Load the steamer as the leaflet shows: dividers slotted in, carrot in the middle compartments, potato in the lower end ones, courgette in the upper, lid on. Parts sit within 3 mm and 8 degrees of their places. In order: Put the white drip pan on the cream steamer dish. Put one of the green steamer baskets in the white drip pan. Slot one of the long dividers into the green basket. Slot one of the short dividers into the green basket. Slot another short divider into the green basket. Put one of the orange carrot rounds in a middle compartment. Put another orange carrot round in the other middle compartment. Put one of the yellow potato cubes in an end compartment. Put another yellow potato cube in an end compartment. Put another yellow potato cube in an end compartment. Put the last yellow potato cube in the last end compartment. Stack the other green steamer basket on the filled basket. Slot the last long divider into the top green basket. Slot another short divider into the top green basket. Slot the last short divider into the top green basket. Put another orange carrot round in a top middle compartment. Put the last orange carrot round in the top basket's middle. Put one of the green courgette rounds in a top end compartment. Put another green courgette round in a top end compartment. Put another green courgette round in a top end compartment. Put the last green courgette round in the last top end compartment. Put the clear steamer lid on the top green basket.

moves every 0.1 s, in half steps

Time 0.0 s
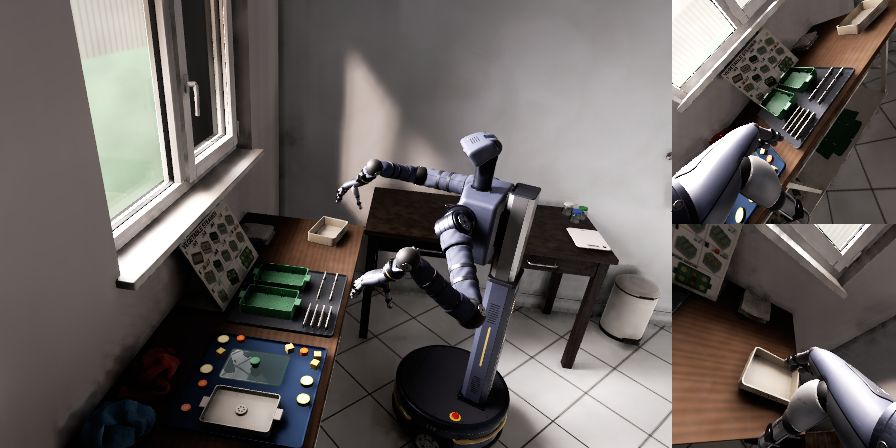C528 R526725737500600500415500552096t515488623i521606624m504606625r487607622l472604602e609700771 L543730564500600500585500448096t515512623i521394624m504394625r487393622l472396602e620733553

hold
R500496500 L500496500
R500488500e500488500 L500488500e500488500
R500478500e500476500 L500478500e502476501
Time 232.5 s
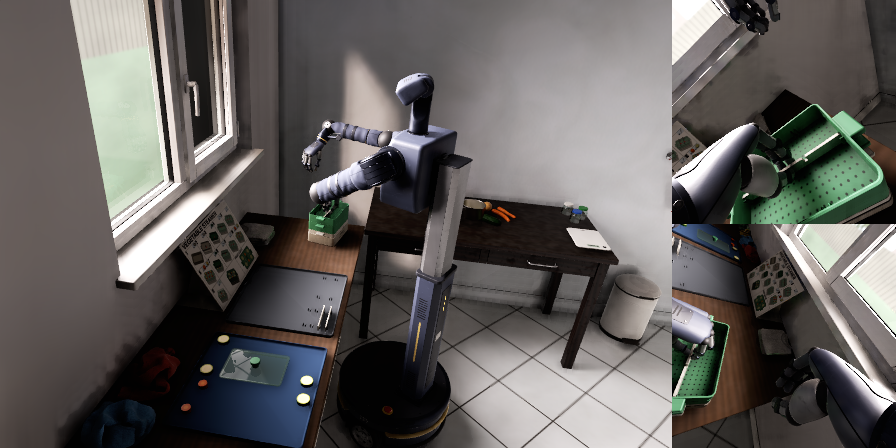C528 R482710804500600500423500436014t515532625i521561625m504561626r488562622l472563609e570665791 L504748764491600503593510464000t515462624i524447625m507447625r491459558l479462554e495690682

Lt500502500i500498500m500498500l500499500
Lt500503500i500497500m500497500
Lt500504500i500496500m500496500
Lt500508500i500491500m500491500r500500502l500500502
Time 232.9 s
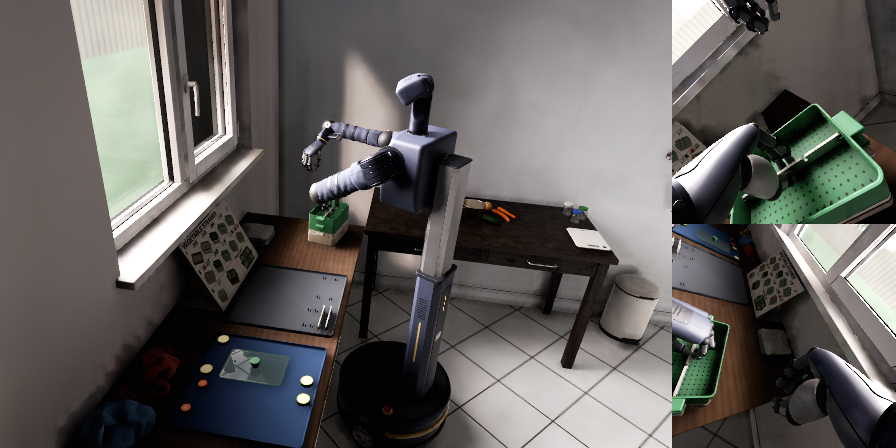C528 R482710804500600500423500436014t515532625i521561625m504561626r488562622l472563609e570665791 L504748764491600503593510464008t515466624i524443625m506443625r491459557l479461554e495690682

Lt500505500r500501506l500500503
hold
hold
Lt500501501r500500502l501500502
Li499500500r500500502
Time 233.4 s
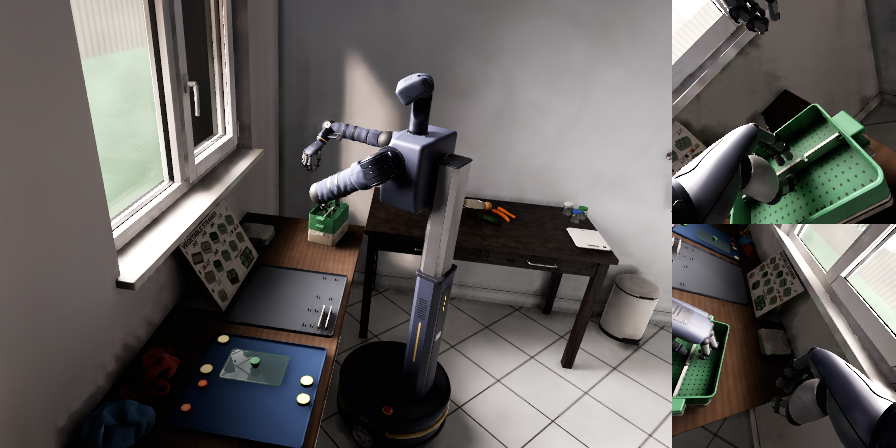C528 R482710804500600500423500436014t515532625i521561625m504561626r488562622l472563609e570665791 L504748764491600503593510464019t515470624i524436625m506436625r491460564l479462558e495690682

L500496500
L501476503r499500502l500500501
L499454497
L487448477500498500500l500499501
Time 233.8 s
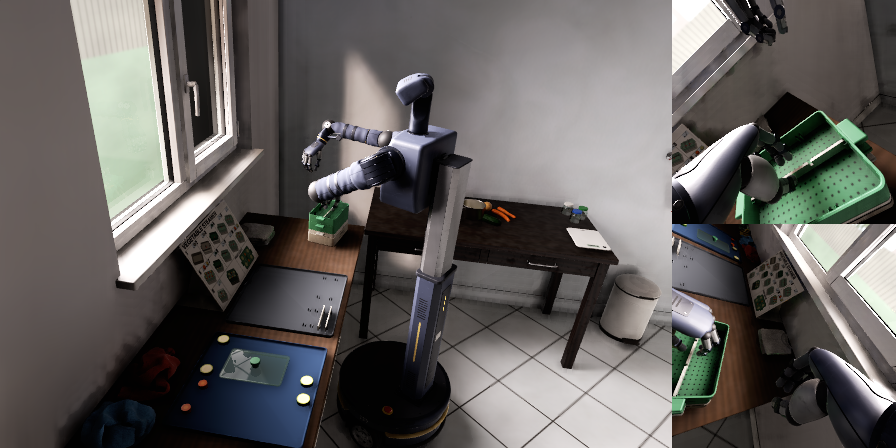C528 R482710804500600500423500436014t515532625i521561625m504561626r488562622l472563609e570665791 L504743764491600503593510464020t515471625i523436625m506436625r490460566l479462559e494688683

L473454453
L463474429501496498500e446490442
L454494409499496497500
L448502403498496499500
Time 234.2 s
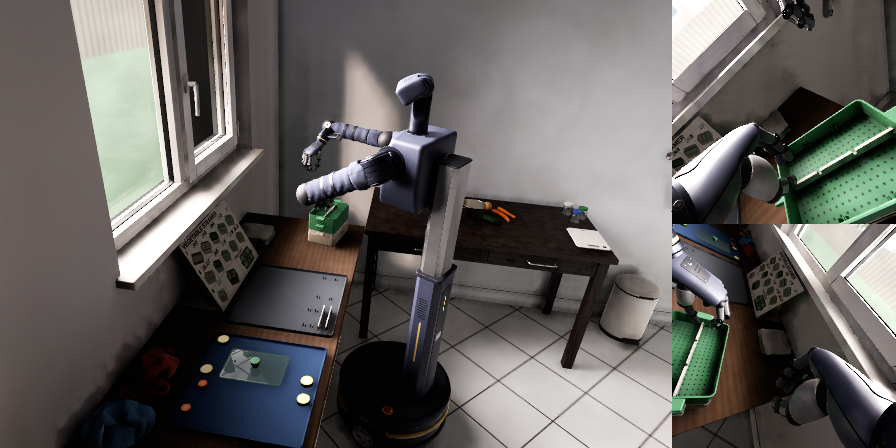C528 R482710804500600500423500436014t515532625i521561625m504561626r488562622l472563609e570665791 L495737747491600503594509467020t515471625i523436625m506436625r490460566l479461560e483686670

L447502405498496499500
L449500405499496497500e456488405
L452502402499496497500e461482403
L451500399499496497500e467480396
